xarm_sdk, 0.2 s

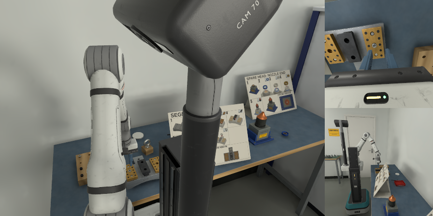R -81 -407 95, -1 0 -100, 100 -9 -1, 31. Base. Camera 79 369 806, -36 -81 -47, -91 41 0
arm.set_servo_cartesian([-80.5, -407.1, 94.9, -179.7, 0.1, 85.0])
arm.set_gripper_position(242)
base.move(0.0, 0.0, 0.0)

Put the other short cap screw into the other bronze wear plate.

arm.set_servo_cartesian([-60.2, -431.4, 102.7, -179.7, 0.1, 91.5])
